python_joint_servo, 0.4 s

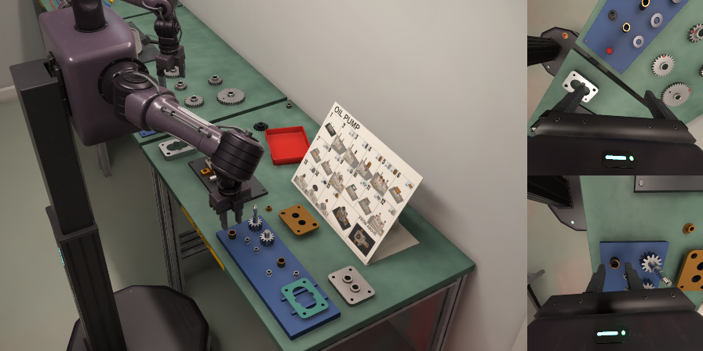R joints 82 69 -124 126 -56 -25 45, 280 -264 56, 0 0 -100, 100 9 0, 36. L joints 114 78 -130 119 -74 -4 74, 370 352 172, 0 0 -100, 81 58 1, 110. Torso joints 895. Base. Camera -247 -1406 1256, 37 68 -63, 87 -49 0
right.servo_j([1.425, 1.202, -2.164, 2.197, -0.970, -0.444, 0.782])
right.gripper.move(0.036)
left.servo_j([1.998, 1.364, -2.262, 2.078, -1.288, -0.062, 1.300])
left.gripper.move(0.110)
torso.move(0.895)
base.move(0.000, 0.000, 0.000)

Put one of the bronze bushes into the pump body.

right.servo_j([1.400, 1.213, -2.178, 2.173, -0.923, -0.461, 0.722])
left.servo_j([1.998, 1.364, -2.262, 2.079, -1.288, -0.062, 1.301])
